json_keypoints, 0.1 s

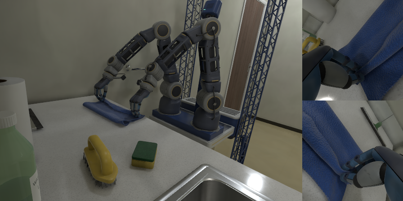R 608 -296 941, 0 0 -100, 99 14 0, 0, tips 15 32 105, 23 45 106, 3 43 106, -11 40 102. L 587 -22 939, 0 0 -100, -99 -14 0, 0, tips 13 -32 104, 19 -45 106, 3 -45 105, -11 -41 103. Camera 1083 568 1245, -68 -67 -30, -72 69 7
{"right": {"points": [607.9, -295.7, 1060.7, 598.1, -297.0, 940.7, 617.9, -294.1, 940.7], "thumb": [14.9, 32.1, 105.1], "index": [22.5, 44.8, 106.0], "middle": [2.7, 43.3, 106.0], "ring": [-10.6, 40.3, 102.4]}, "left": {"points": [587.7, -22.0, 1059.4, 577.1, -23.2, 939.4, 597.3, -20.3, 939.3], "thumb": [12.6, -31.9, 104.5], "index": [18.7, -44.8, 106.2], "middle": [3.0, -45.0, 105.3], "ring": [-10.8, -40.6, 102.7]}}

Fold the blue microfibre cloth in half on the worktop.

{"right": {"points": [607.9, -295.7, 1060.7, 581.9, -299.3, 940.6, 634.2, -291.8, 940.7], "thumb": [12.9, 13.1, 105.1], "index": [19.5, 63.8, 106.0], "middle": [3.7, 64.3, 107.0], "ring": [-10.6, 65.3, 102.4]}, "left": {"points": [587.7, -22.0, 1059.3, 560.9, -25.5, 939.4, 613.5, -17.9, 939.2], "thumb": [12.6, -12.9, 104.5], "index": [17.7, -63.8, 106.2], "middle": [3.0, -66.0, 105.3], "ring": [-11.7, -62.6, 102.7]}}
